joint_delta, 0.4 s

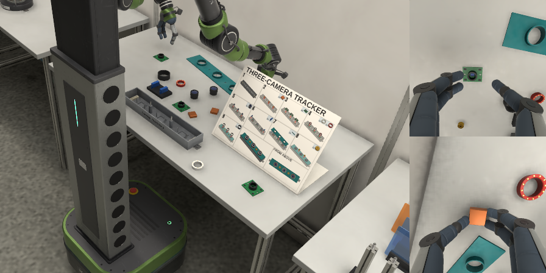R joints 3 21 46 36 -37 123, 611 -210 26, 0 0 -100, -86 -51 0, 26, tips 0 -22 145, 12 23 146, -12 18 146. L joints 20 14 70 37 -100 67, 513 311 103, 0 0 -100, -7 -100 0, 50, tips 0 34 146, 12 -33 147, -12 -33 147. Torso joints 816. Base. Camera -806 -1136 1123, 58 51 -63, 70 -71 8

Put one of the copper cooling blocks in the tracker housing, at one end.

R440356787449352549485t500514496i500490497m500489496 L500500500500500500501t500500500i500500500m500500500 B500500500
